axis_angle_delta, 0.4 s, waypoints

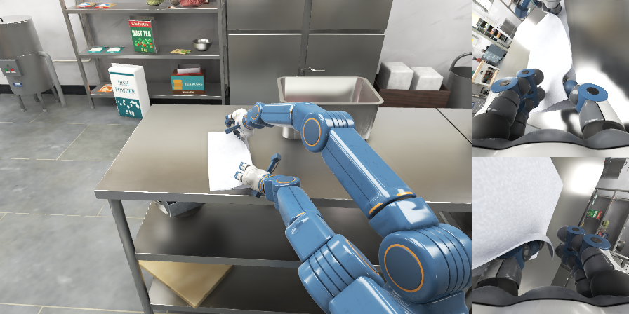R 412 -873 39, 50 -65 -58, 38 -43 82, 15, tips 0 -20 116, 15 18 117, -15 18 118. L 346 -585 34, 46 -80 -38, -78 -17 -60, 15, tips 0 20 116, 15 -18 117, -15 -18 117. Camera 317 199 635, 7 -82 -56, -100 -7 -2

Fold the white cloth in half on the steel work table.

right position: -2.6 -1.8 -0.1; rotation: -0.09 -0.03 -1.00 2.1; gripper: 1.6; thumb: 0.0 -0.1 0.0; index: 0.0 0.0 0.0; middle: 0.0 0.1 0.0
left position: -3.2 -0.9 0.1; gripper: 1.6; thumb: 0.0 0.0 0.0; index: 0.0 0.0 0.0; middle: 0.0 0.0 -0.1
